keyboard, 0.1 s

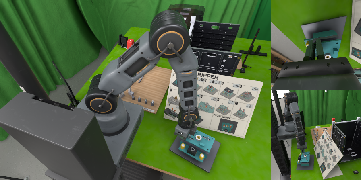R 168 742 421, 0 100 0, 58 0 82, 8. Base. Camera 851, -5 71 70, 100 7 0

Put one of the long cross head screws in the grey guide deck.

> z15
